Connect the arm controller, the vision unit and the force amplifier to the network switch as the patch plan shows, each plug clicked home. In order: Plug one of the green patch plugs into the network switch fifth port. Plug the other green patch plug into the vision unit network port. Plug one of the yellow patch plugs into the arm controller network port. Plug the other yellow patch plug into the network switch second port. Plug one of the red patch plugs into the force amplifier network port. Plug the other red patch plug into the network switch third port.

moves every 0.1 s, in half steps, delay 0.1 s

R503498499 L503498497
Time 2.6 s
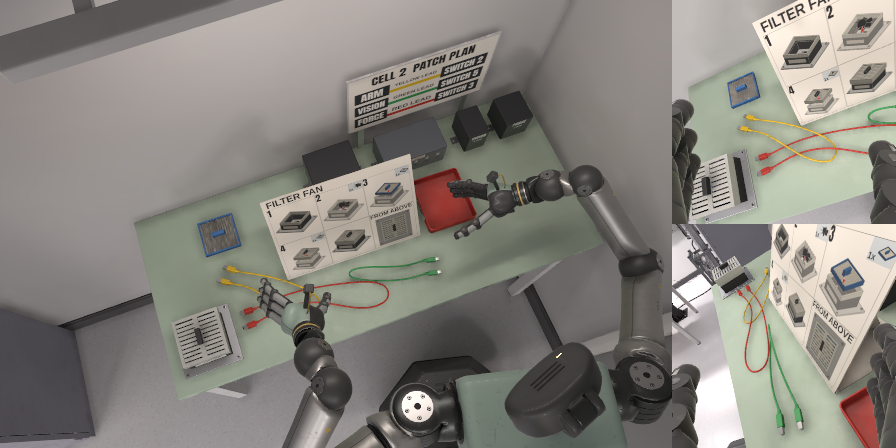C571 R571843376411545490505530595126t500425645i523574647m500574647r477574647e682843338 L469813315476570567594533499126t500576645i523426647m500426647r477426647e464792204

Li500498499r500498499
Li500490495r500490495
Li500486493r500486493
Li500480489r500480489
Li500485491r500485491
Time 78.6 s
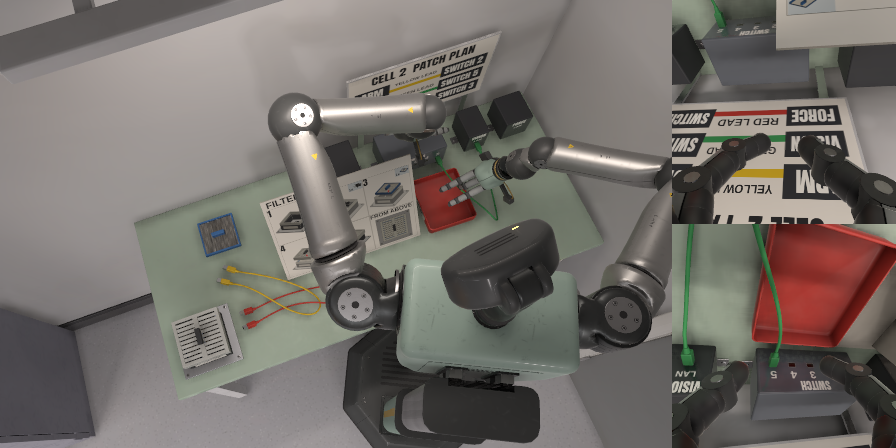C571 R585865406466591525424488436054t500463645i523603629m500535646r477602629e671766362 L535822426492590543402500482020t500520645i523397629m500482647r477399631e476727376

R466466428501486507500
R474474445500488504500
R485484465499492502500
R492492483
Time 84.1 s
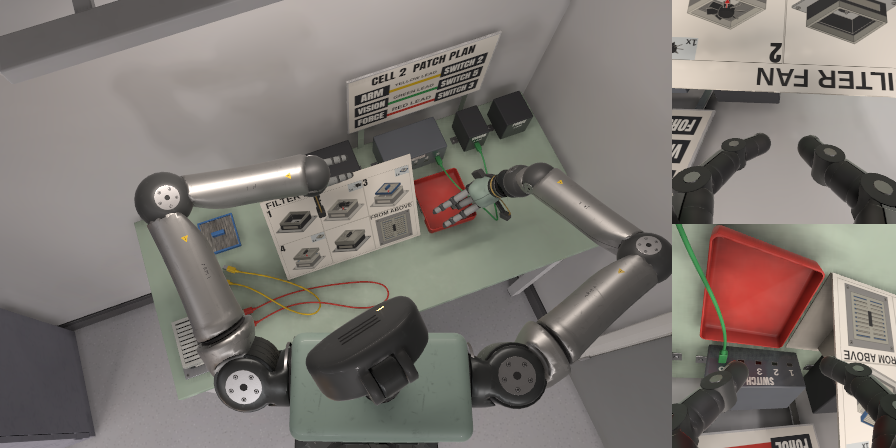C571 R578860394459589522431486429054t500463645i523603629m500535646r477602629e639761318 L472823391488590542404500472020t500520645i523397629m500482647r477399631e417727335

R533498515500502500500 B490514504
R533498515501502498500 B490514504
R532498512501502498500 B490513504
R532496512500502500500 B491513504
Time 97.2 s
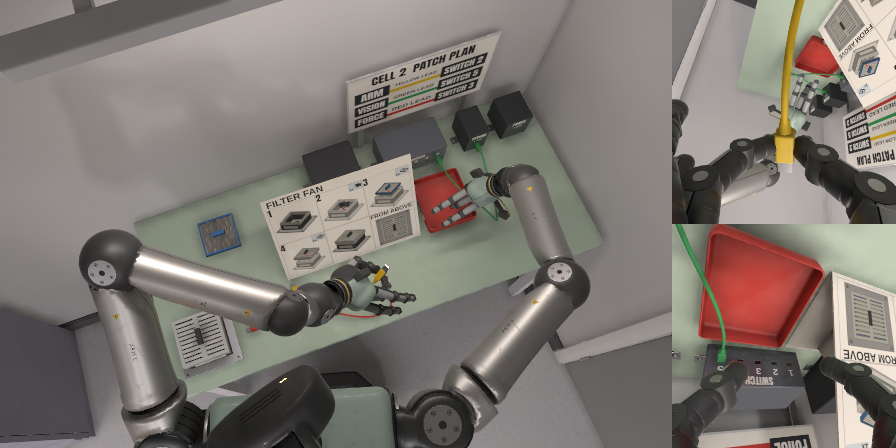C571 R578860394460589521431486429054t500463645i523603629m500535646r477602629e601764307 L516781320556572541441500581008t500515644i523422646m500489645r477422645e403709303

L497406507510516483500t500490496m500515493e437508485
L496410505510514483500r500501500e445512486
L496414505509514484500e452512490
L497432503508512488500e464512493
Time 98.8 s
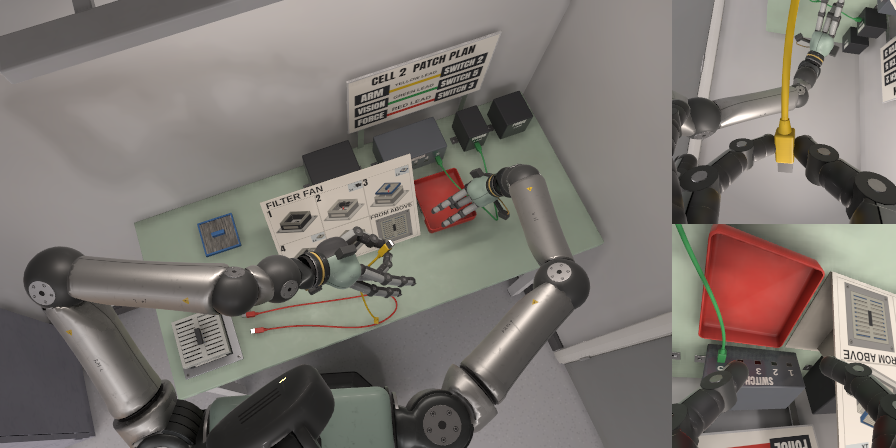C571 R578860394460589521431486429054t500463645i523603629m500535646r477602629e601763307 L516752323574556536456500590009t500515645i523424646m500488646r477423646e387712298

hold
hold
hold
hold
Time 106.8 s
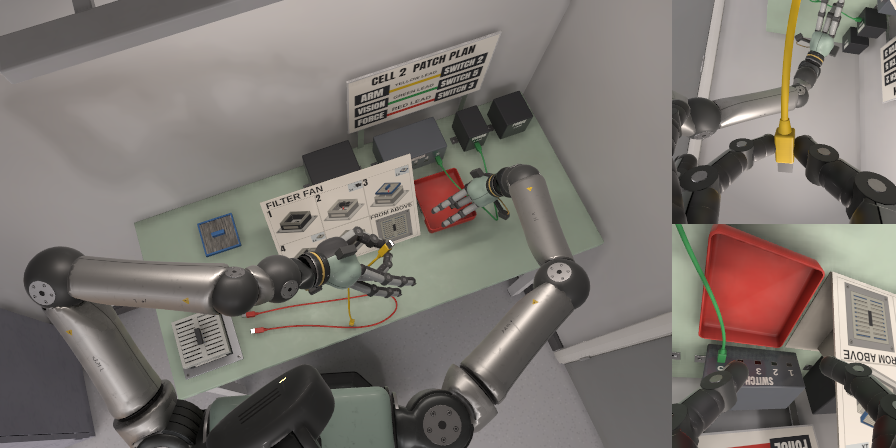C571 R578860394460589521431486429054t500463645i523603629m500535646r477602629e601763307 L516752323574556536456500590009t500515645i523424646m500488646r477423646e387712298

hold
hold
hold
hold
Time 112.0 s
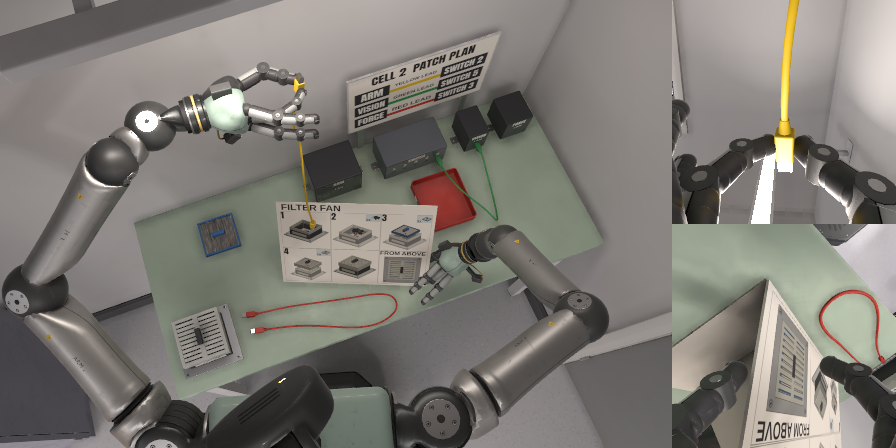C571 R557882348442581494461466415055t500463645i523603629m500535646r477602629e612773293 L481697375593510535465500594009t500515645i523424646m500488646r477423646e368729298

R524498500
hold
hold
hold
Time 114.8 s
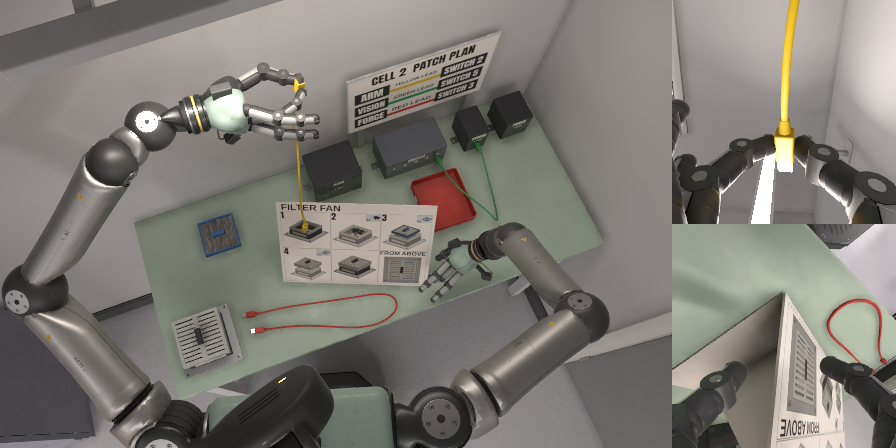C571 R561882349442581494461466415055t500463645i523603629m500535646r477602629e612773293 L481697375593510535465500594009t500515645i523424646m500488646r477423646e368729297

hold
hold
hold
hold
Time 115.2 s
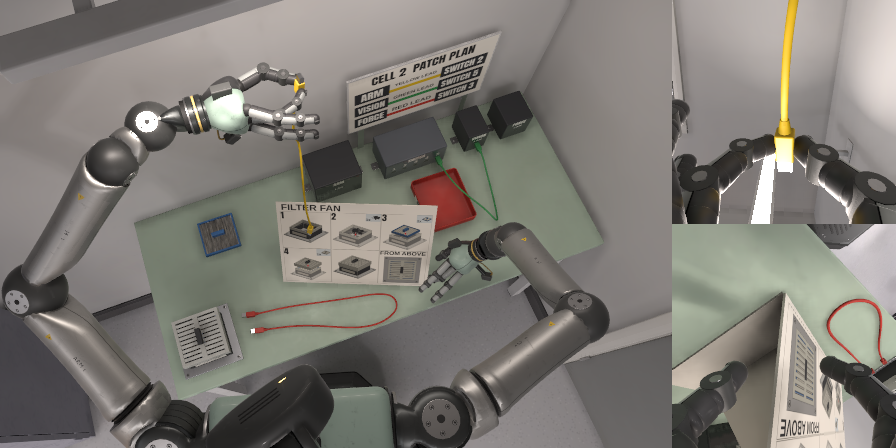C571 R561882349442581494461466415055t500463645i523603629m500535646r477602629e612773293 L481697375593510535465500594009t500515645i523424646m500488646r477423646e368729297

hold
hold
hold
hold
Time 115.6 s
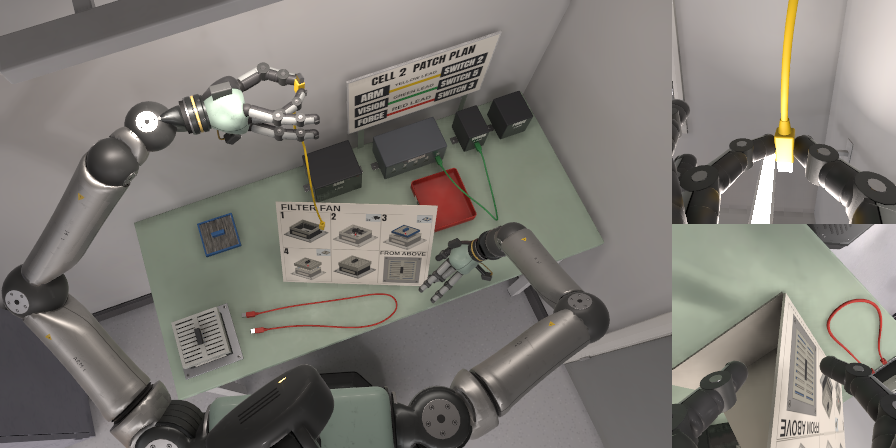C571 R561882349442581494461466415055t500463645i523603629m500535646r477602629e612773293 L481697375593510535465500594009t500515645i523424646m500488646r477423646e368729297

hold
hold
hold
hold
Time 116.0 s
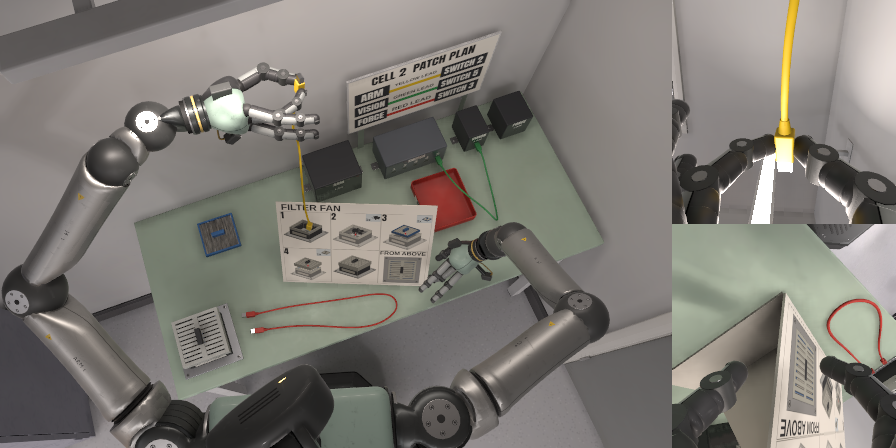C571 R561882349442581494461466415055t500463645i523603629m500535646r477602629e612773293 L481697375593510535465500594009t500515645i523424646m500488646r477423646e368729297

hold
hold
hold
hold
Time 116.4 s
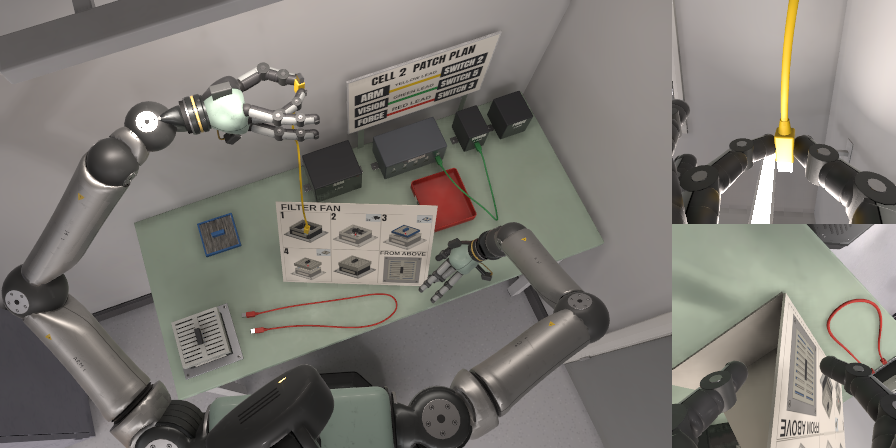C571 R561882349442581494461466415055t500463645i523603629m500535646r477602629e612773293 L481697375593510535465500594009t500515645i523424646m500488646r477423646e368729297

hold
hold
hold
hold
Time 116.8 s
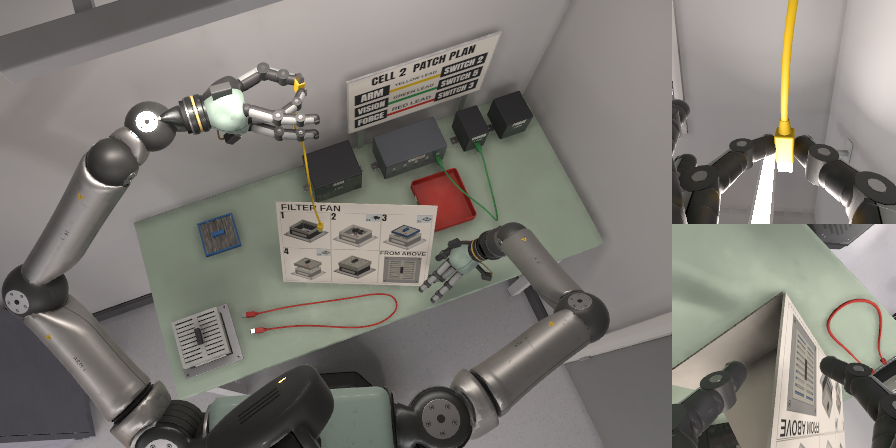C571 R561882349442581494461466415055t500463645i523603629m500535646r477602629e612773293 L481697375593510535465500594009t500515645i523424646m500488646r477423646e368729297

hold
hold
hold
hold
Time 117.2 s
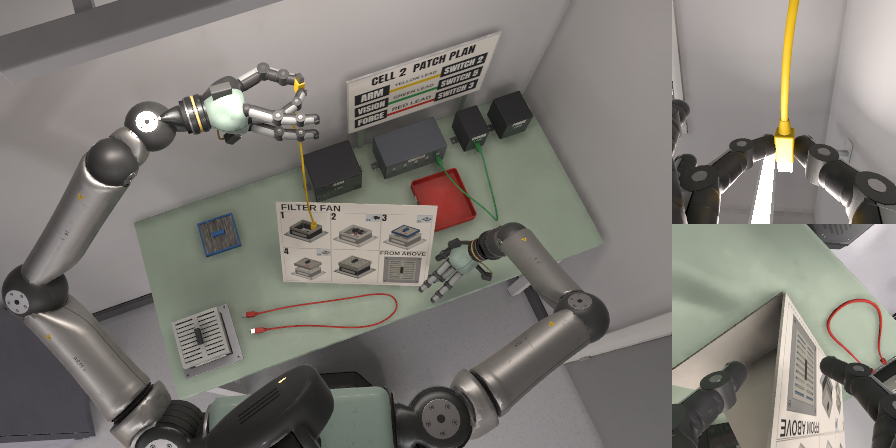C571 R561882349442581494461466415055t500463645i523603629m500535646r477602629e612773293 L481697375593510535465500594009t500515645i523424646m500488646r477423646e368729297

hold
hold
hold
hold
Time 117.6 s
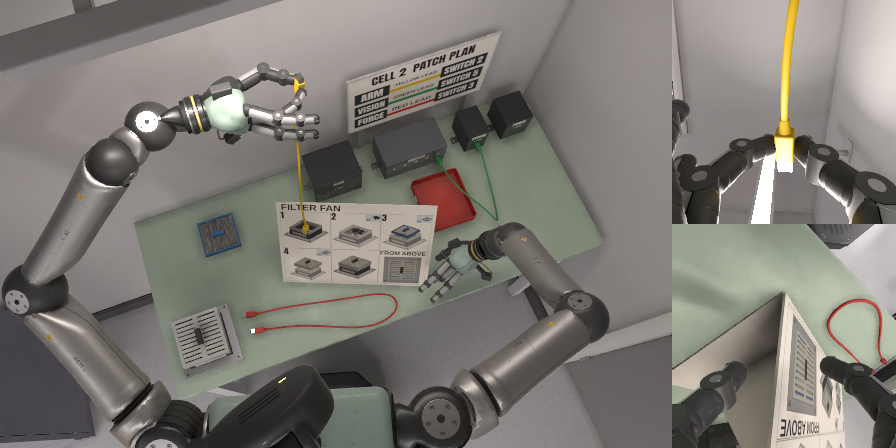C571 R561882349442581494461466415055t500463645i523603629m500535646r477602629e612773293 L481697375593510535465500594009t500515645i523424646m500488646r477423646e368729297

hold
hold
hold
hold
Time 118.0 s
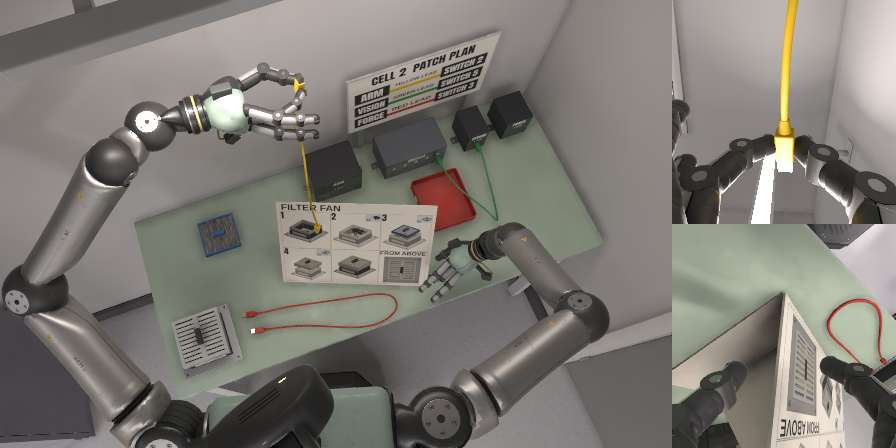C571 R561882349442581494461466415055t500463645i523603629m500535646r477602629e612773293 L481697375593510535465500594009t500515645i523424646m500488646r477423646e368729297

hold
hold
hold
hold
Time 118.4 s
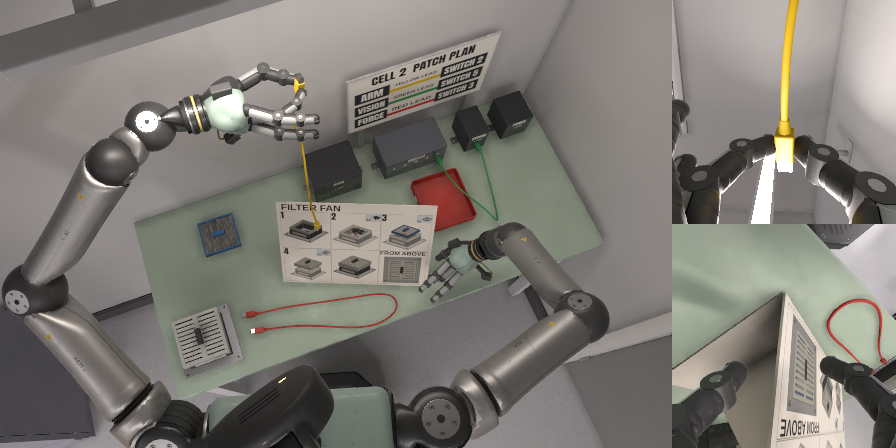C571 R561882349442581494461466415055t500463645i523603629m500535646r477602629e612773293 L481697375593510535465500594009t500515645i523424646m500488646r477423646e368729297

hold
hold
hold
hold
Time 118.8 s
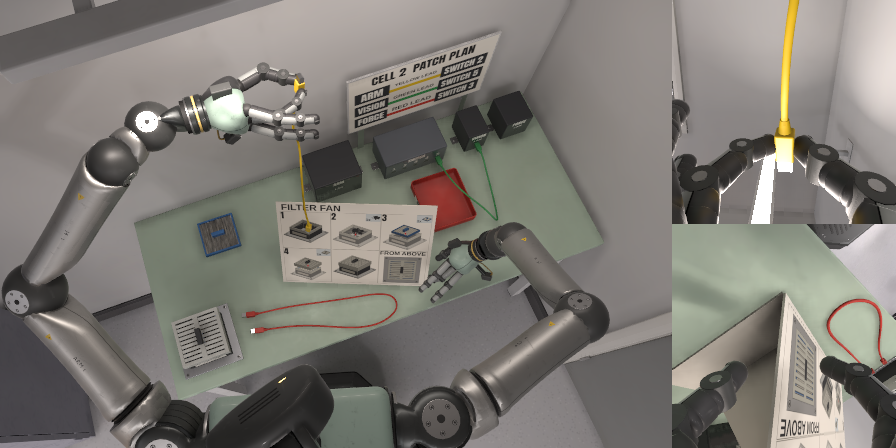C571 R561882349442581494461466415055t500463645i523603629m500535646r477602629e612773293 L481697375593510535465500594009t500515645i523424646m500488646r477423646e368729297

hold
hold
hold
hold
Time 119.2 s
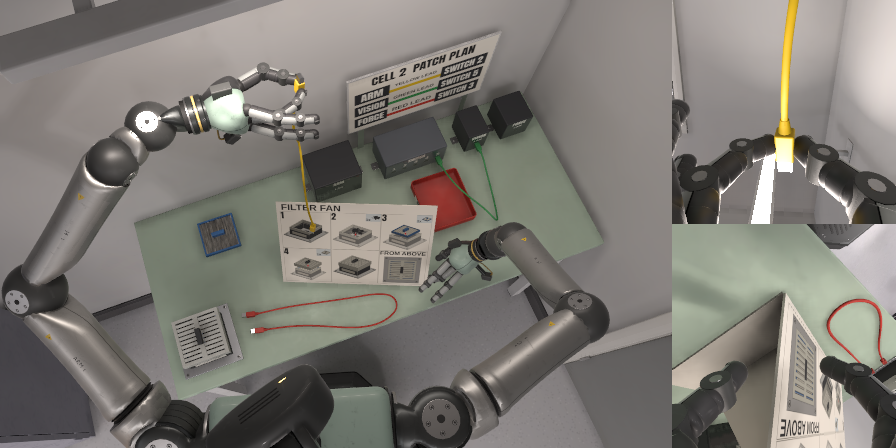C571 R561882349442581494461466415055t500463645i523603629m500535646r477602629e612773293 L481697375593510535465500594009t500515645i523424646m500488646r477423646e368729297

hold
hold
hold
hold
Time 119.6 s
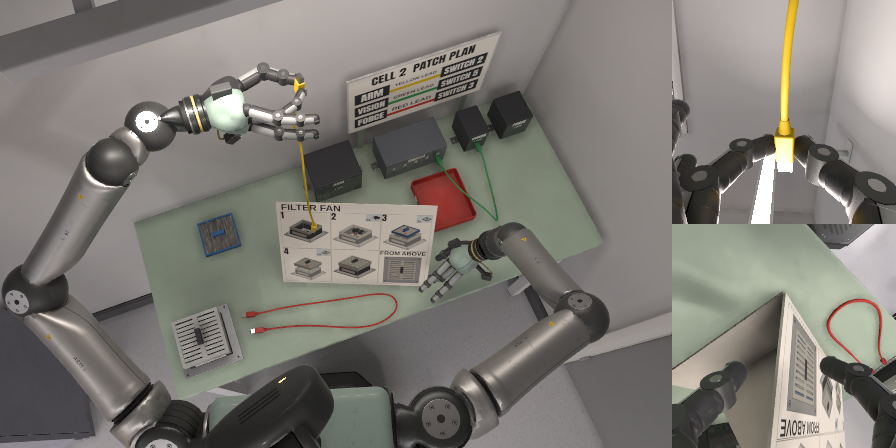C571 R561882349442581494461466415055t500463645i523603629m500535646r477602629e612773293 L481697375593510535465500594009t500515645i523424646m500488646r477423646e368729297

hold
hold
hold
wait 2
R515478496t500503500m500498501 L498490495
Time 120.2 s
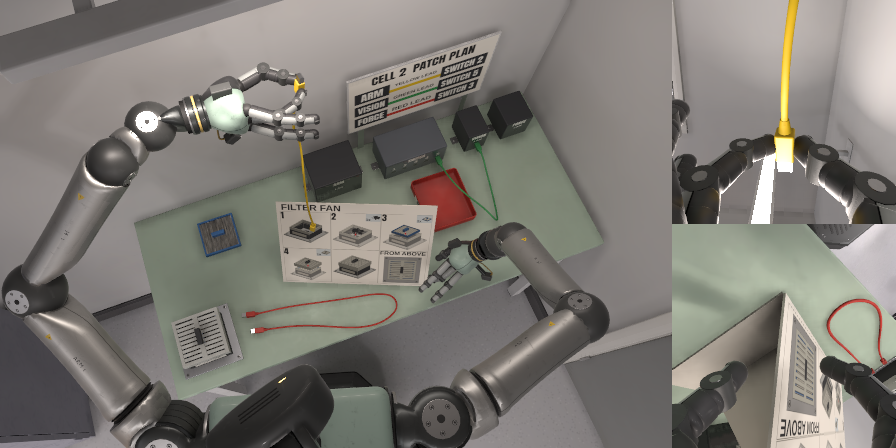C571 R561882349442581494461466415055t500463645i523603629m500535646r477602629e612773293 L481697375593510535465500594009t500515645i523424646m500488646r477423646e368729297

R530458496500504500500t500506500m500494501 L498480495
R519446497498514499500t500510500m500491500 L498476495
R495444498496526498500t500511500m500489500 L498476495
R476448500495534496500t500505499i500499501m500493498 L496478494
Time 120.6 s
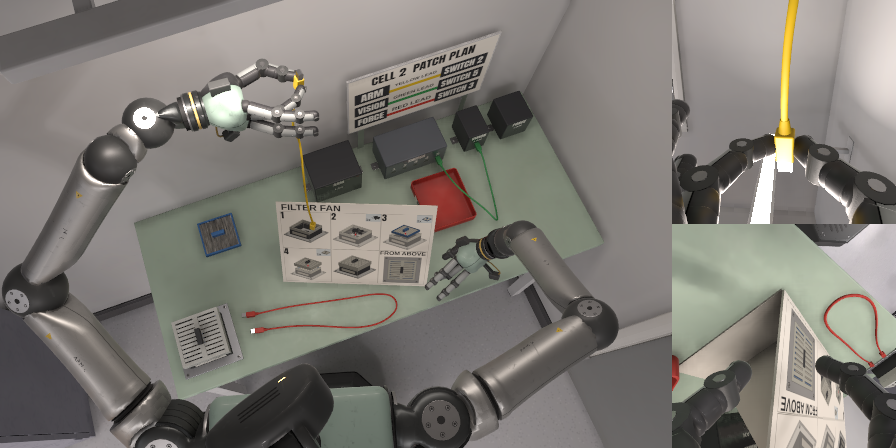C571 R565873349442582498454465418042t500469645i523603629m500529647r477602629e616769286 L481693375593510535465500594009t500515645i523424646m500488646r477423646e370727297

R465456500495536498500t500514496i500497503m500479493r500496504 L495478496
R459458499495536498500t500502500i500500499m500499500r500501500 L496478498
R459460499494536499500t500504500i500500499m500496500r500500499 L496478498
R460458502494536499500t500512497i500498502m500486496r500498501 L497478497
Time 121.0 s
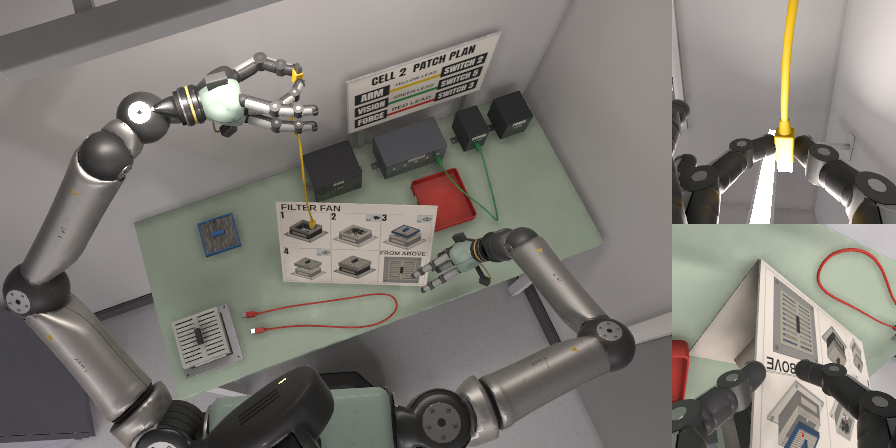C571 R558864349445583510433464435022t500477644i523601631m500517644r477602630e620767278 L481689375593510535465500594009t500515645i523424646m500488646r477423646e372724297

R461460500494536499500t500499501i500502499m500504502r500502498 L498478495
R459460499494538499500 L498478495
R459460499496538500500r500504496e504488495 L497478497
R458458501495536502500m500505501r500504496 L497486497500500500500
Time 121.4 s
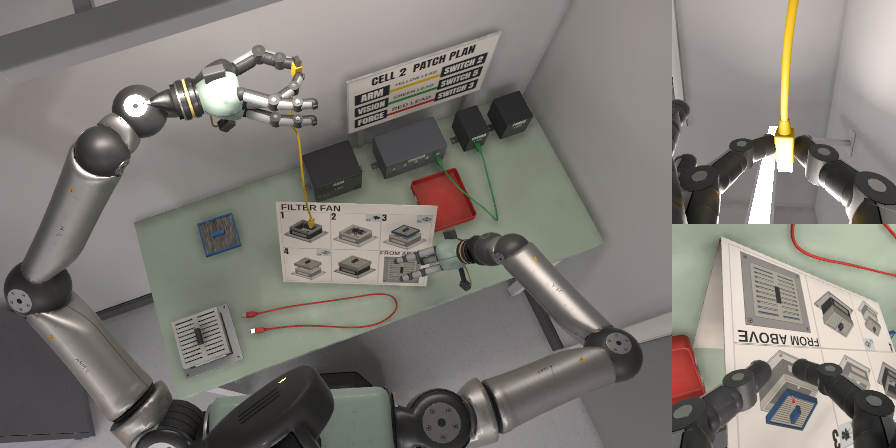C571 R549855350450584521418461459023t500479644i523603629m500519646r477600632e621766274 L481684375593510535465500594009t500515645i523424646m500488646r477423646e374721297

R458458501495536502500
R459460499493536501500r500504496
R459460499493536501500
R461462500490536502500
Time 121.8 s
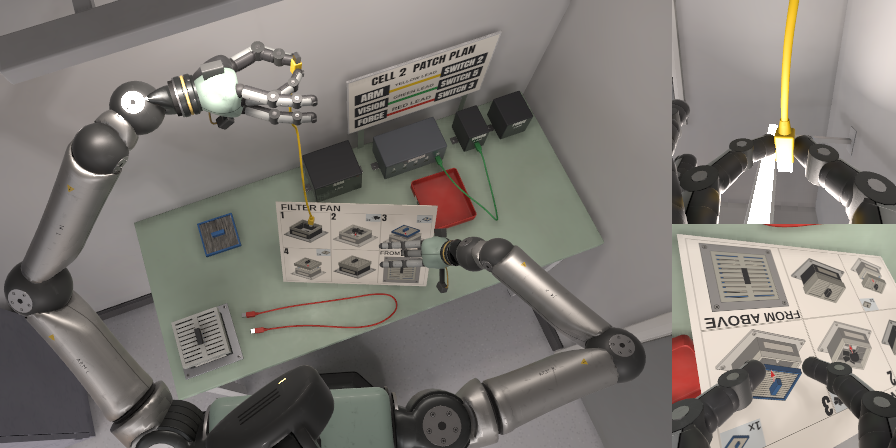C571 R541847351456585530410459485028t500477645i523602629m500522647r477599633e621764276 L481683375593510535465500594009t500515645i523424646m500488646r477423646e374721297

R461464500489536504500
R461464500488534503500r500504496
R463468499485534504500
R465468500484534506500
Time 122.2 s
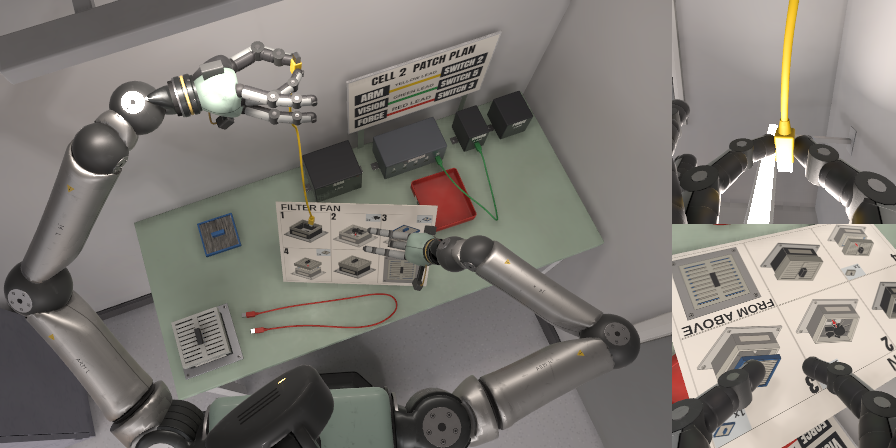C571 R533839352463586534411457512028t500477645i523602629m500522647r477598633e617761284 L481683375593510535465500594009t500515645i523424646m500488646r477423646e374721297

R465470500483532508500r500504496
R468474499483530510500e477478538
R470476500482530512500
R472478499478528514500r500504496
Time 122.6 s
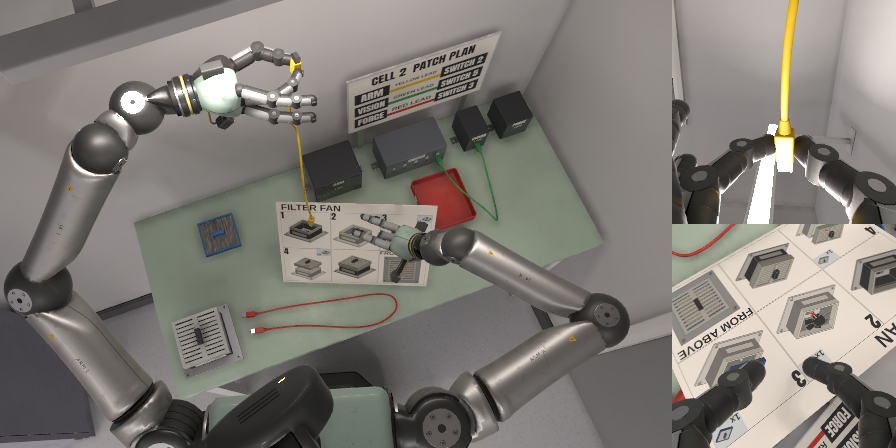C571 R526833352465588532420454539028t500477645i523602629m500522647r477598633e613757292 L481683375593510535465500594009t500515645i523424646m500488646r477423646e374721297

R473480497477526516500
R475482498480524520500
R477486497480522520500
R479486497481522522500r500504496
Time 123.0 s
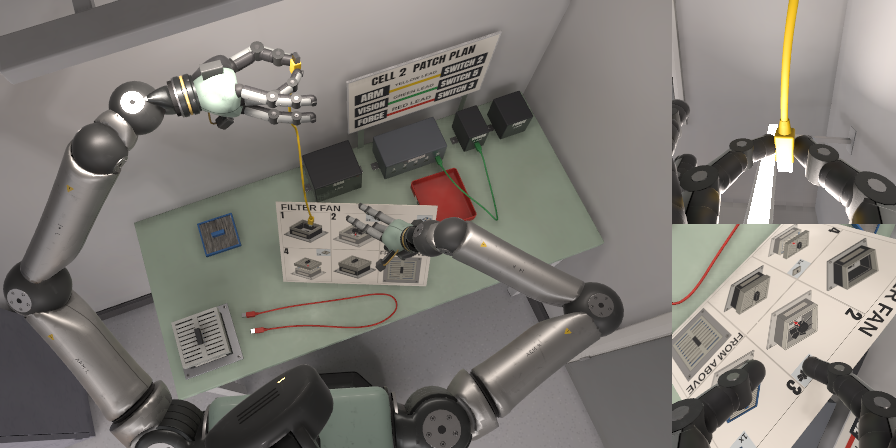C571 R520830352459588525436453561028t500477645i523602629m500522647r477598633e611757294 L480683375593510535465500594009t500515645i523424646m500488646r477423646e374721297

R479486497483522523500
R479488497482522525500
R479488497482522525500
R481490498484522526500r500504496
